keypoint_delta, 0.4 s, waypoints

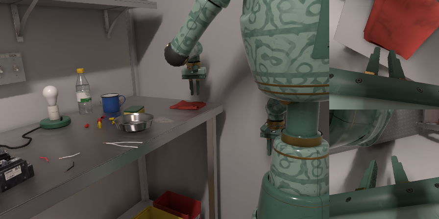R 443 500 1093, 0 100 -1, -80 1 60, 30. L 133 252 1310, 3 100 9, -96 0 26, 18. Camera 1212, -2 24 97, 100 7 0

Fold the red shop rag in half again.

R500500500 L537500488512499515504499497
